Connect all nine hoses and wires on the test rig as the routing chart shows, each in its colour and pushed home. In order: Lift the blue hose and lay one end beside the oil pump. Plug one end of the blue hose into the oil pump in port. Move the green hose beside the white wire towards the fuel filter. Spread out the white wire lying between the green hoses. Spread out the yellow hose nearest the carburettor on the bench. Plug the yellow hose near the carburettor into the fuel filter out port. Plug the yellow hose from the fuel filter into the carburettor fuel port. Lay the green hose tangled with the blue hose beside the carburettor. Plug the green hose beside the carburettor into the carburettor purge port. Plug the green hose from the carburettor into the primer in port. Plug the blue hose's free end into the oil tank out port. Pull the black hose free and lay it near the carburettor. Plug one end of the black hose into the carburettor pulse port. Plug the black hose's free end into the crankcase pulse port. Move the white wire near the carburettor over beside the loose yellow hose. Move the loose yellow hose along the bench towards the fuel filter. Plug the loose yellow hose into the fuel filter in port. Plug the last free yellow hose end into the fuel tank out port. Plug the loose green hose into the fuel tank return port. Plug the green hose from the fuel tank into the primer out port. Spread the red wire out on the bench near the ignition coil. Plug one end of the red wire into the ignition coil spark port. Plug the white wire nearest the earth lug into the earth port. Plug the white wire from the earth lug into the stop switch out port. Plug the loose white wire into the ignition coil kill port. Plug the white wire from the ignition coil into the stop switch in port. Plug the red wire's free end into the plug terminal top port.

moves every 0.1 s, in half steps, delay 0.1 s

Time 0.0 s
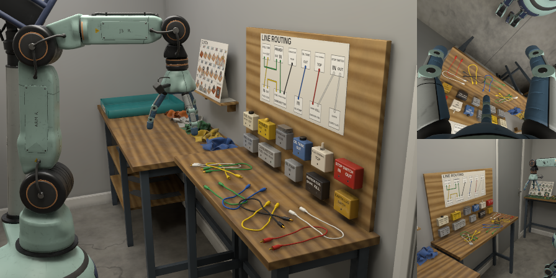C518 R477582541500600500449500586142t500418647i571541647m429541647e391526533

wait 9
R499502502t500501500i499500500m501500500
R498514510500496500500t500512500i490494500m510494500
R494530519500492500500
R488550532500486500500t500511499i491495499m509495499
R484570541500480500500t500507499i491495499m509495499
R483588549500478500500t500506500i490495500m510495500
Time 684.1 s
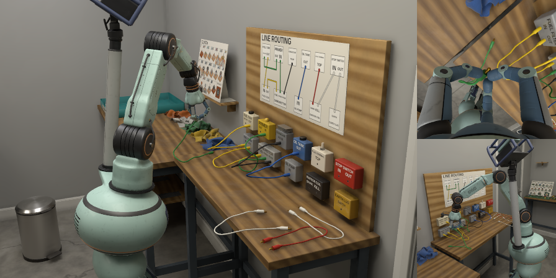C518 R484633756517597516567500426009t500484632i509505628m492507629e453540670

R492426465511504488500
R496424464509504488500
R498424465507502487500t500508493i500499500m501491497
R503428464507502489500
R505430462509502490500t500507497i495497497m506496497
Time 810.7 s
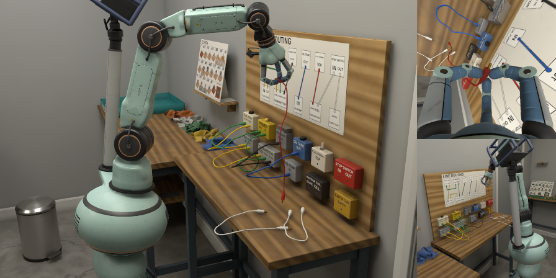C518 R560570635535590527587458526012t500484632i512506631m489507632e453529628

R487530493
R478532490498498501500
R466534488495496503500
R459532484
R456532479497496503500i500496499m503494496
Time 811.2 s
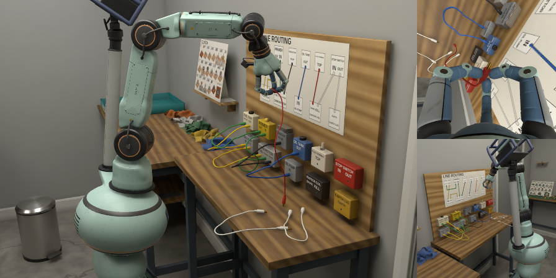C518 R554580632534591526587459528012t500484632i512506631m489507632e448528629

R454532477495496503500m502494497
R456532479495496503500t500509494i499495499m503493496
R455532481495496505500i498495498m504493495
R453536480494492507500t500510493i497494497m505492494
R453540482494490509500t500509495i499495498m504492495
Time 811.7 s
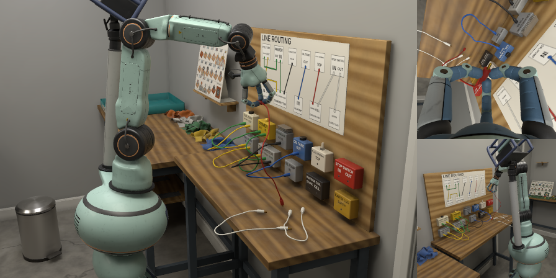C518 R542589626530592523587463533012t500484632i511506631m489507631e439526631

R454544487491490512500t500507495m503493496
R455544489491490512500t500508495m504493495
R455542489491490512500t500509494i498494497m505492494
R458540488491490512500t500508495i500495499m503493496
R467534492494492509500t500509494i499495497m504492495
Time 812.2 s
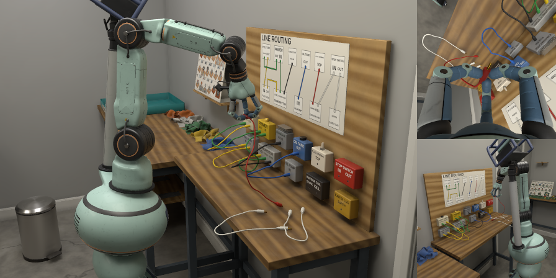C518 R529601623519596519586474544012t500484632i511506631m489507631e434526632

R477524494494494507500t500508495i500495498m503493496
R488512497t500507496i501496499m502494497
hold
hold
Rt500508495
hold
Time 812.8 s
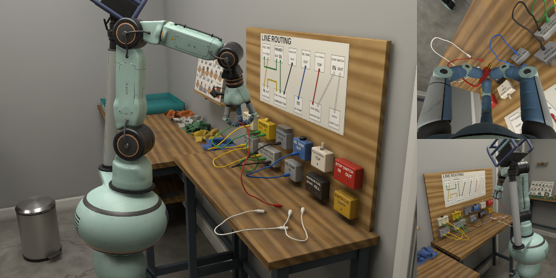C518 R525605621515598516585479548012t500484632i512506631m489507631e433526632

R498502500
R490510500498502501500
R480522497497504503500
R470536497495504505500
R462546495492506506500
R459554498492508506500
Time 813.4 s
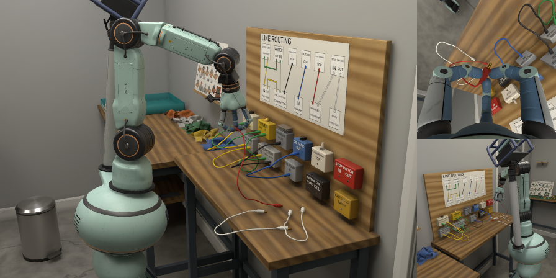C518 R520611621512598513587483546012t500484632i512506631m489507631e431526633

R460556503492508506500i499495499m503494497
R463558510492510508500i499496499
R466556514494510509500t500509495i498495498m504493496
R470558524494510509500t500510494i497494497m505492495
R473560528494510509500
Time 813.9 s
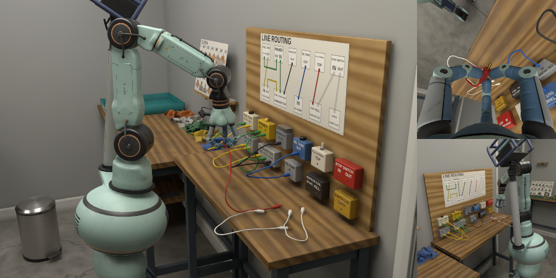C518 R509627623506600506592492539012t500484632i512506631m489507631e428526632

R478562532494510507500t500508495i498495498m504492496
R483560535497510505500t500509495i497494497m505492495
R486558540497508505500t500509494
R488556540497508503500
R490556543500508502500m504491494
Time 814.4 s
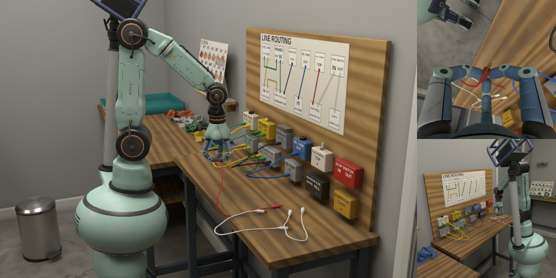C518 R504644632501600500595500531011t500484632i511506631m489507632e435526630

R490556543500508500500
R492554543502508500500
R489554545502508500500
R492552541500508498500
R495550540500506498500
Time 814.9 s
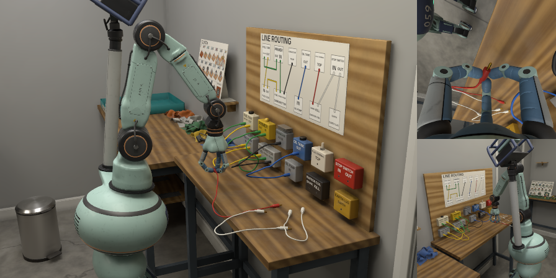C518 R501659644500600499597500523011t500484631i511506631m489506631e447528632

R497550538502504500500
R497548538502504500500
R499546537502504500500
R500544535502504499500
R501542529
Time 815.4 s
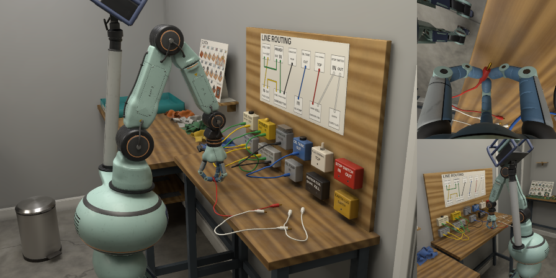C518 R501671653499600499598501519011t500484631i511506631m489506631e461532638

R500538525500502500500
R501530515
R501524506t500506497i500496499m502495497
R500514502
hold
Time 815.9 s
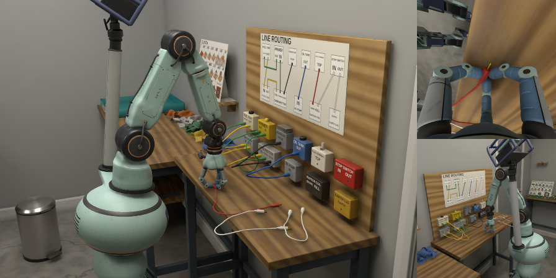C518 R501681659500600499598500517012t500484632i512506631m489507632e471538644

Rt500508495
hold
Rt500506497i500497499m502496498
Rt500502499i500499499m501498499
Rt500499500i501500500m499500500
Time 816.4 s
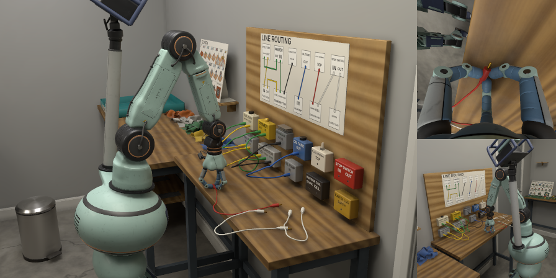C518 R501681659500600500598500517012t500484632i512506632m489507632e471538645

Rt500497500i503501500m497501500
Rt500495500i505502500m495502500
Rt500491501i509505500m490505500
Rt500493501i507505501m492504501
Rt500497500
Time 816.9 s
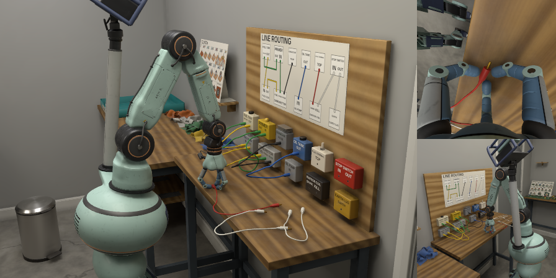C518 R501681659500600500598500517027t500476633i518510632m483510632e471538644

hold
hold
R500498500t500501500
R498488500
R498474500
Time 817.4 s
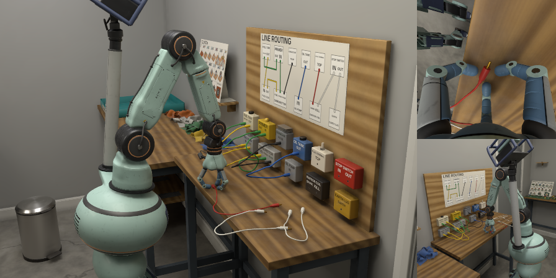C518 R501681659500600500598500517032t500476632i521512632m479512632e471538644

R498460500
R500450500
R500448500
R500450500
R502460500
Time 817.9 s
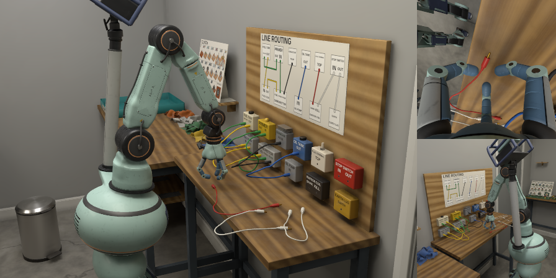C518 R500669659500600500598500517032t500476633i521512632m479512632e461532640

R502472500
R502486500
R500496500
hold
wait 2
R503484497501506496500t500501499i499499499m501499499
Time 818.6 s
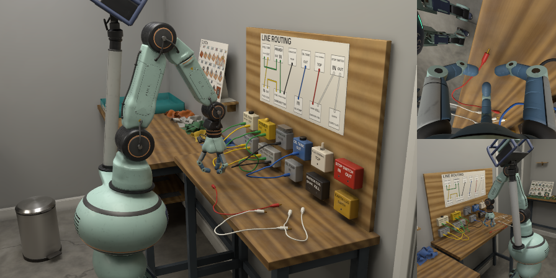C518 R501663659500600500598500517032t500476633i521512632m479512632e455530637

R506462493504512493500t500504498i495497497m505497497
R510432486505522489500t500501499i499499499m501499499
R513410479508532485500t500503499i495497498m505497498
R521402472511548482500t500501502i499500502m500500502
R526410467515562481500t500501500i498499500m502499500
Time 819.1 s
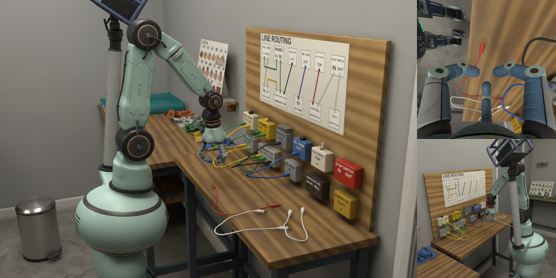C518 R503650656508600503600492501026t500478631i518510631m482510631e440527630

R529436464516568483500t500499501i502501502m498501502
R532464460517570488500t500500501i501500501m499501501
R534486461521570491500t500500501
R532498462522570493500
R530500460524570493500
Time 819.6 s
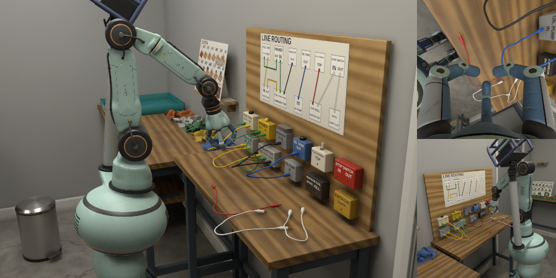C518 R511635647524597508583484446026t500479633i518510632m482510632e425526627

R528498460524570493500
R530500460526568494500
R532502460528566494500
R530502460530566495500
R530500462532566495500
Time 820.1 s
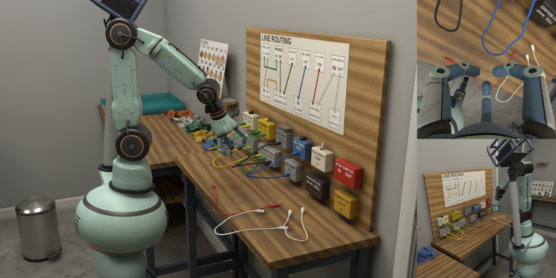C518 R520635636537592512525503403026t500479633i518510633m482510632e427526630

R530500462534566496500
R530500460536566496500
R530498460538564497500
R532500460538562497500
R533512458540562497500
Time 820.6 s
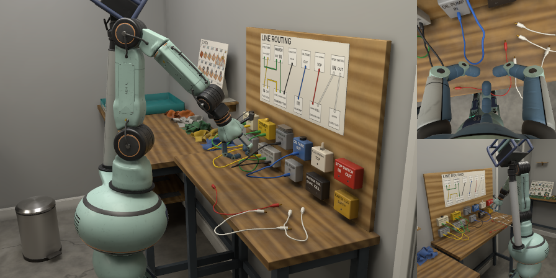C518 R529634625548586516465535413026t500479633i518510633m482511632e433526632

R532530460542560498500
R529562464542554498500
R526590467538548497500
R521602474528536496500
R512598482519524496500
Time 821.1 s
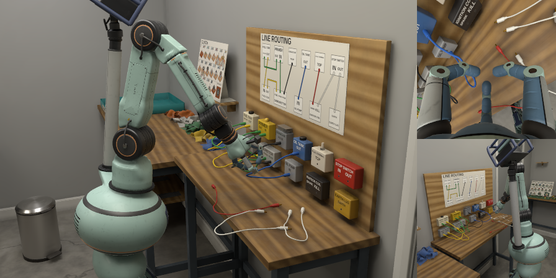C518 R537644616558579519433559456026t500479633i518510633m482511632e452529626

R509574490511516497500
R506550493507510498500
R501526496
hold
R500500502500500500500
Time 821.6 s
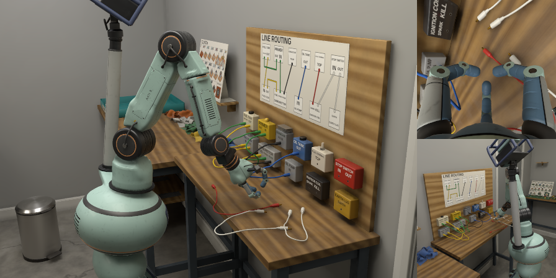C518 R540664612563575519428566478026t500479633i518510633m482511632e472537618

hold
hold
hold
R514508503
R529518507500502500500
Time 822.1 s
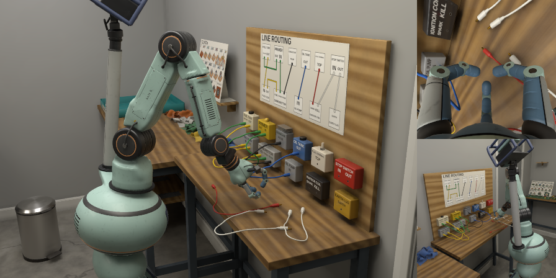C518 R540664612563575519428566478026t500479633i518510633m482511632e472537618

R547528509
R557532510500502500500
R553538509
R542540506500502500500
R522536503
